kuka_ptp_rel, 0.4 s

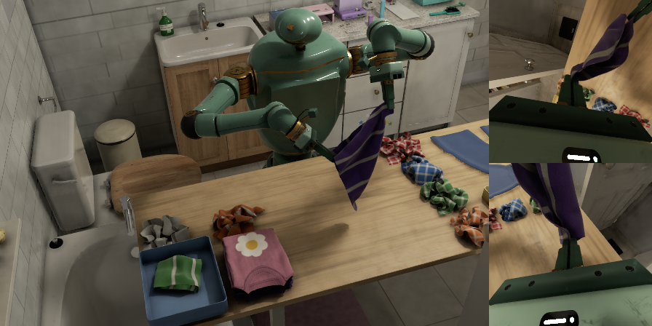R joints 103 47 -78 114 97 -57 10, 566 -66 262, 48 66 -58, 88 -37 30, 2. L joints 132 23 -79 79 128 -118 12, 596 103 429, 53 -7 -84, -85 -10 -52, 2. Torso joints 238. Base. Camera 1736 -584 1243, -77 16 -62, 26 96 -7

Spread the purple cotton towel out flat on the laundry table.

R: PTP_REL {A1 5.51, A2 -0.84, A3 -1.53, A4 -3.59, A5 6.06, A6 -10.02, A7 -2.95}
R: GRIP(3.1)
L: PTP_REL {A1 -1.82, A2 1.69, A3 -0.54, A4 -2.38, A5 2.48, A6 4.66, A7 8.60}
L: GRIP(3.0)
